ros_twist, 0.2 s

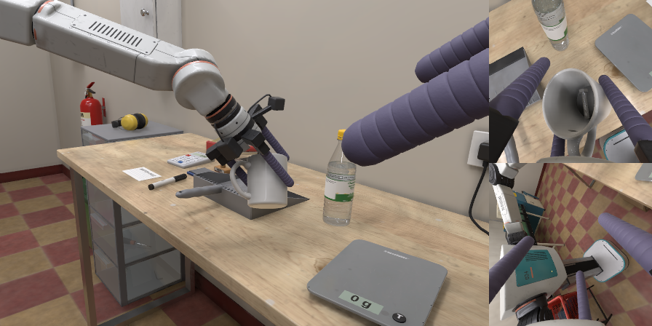R 439 -174 371, -7 82 -57, 98 -6 -21, 116. L 778 209 138, 60 -25 -76, -31 -95 7, 90. Camera 278 -269 358, 63 72 -28, 76 -65 3

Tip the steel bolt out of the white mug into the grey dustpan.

right_twist: {linear: {x: 0.000, y: 0.000, z: 0.000}, angular: {x: 0.00, y: 0.00, z: 0.00}}
right_gripper: {position: 0.116}
left_twist: {linear: {x: 0.078, y: 0.101, z: -0.010}, angular: {x: -0.36, y: 0.22, z: 0.55}}
left_gripper: {position: 0.068}
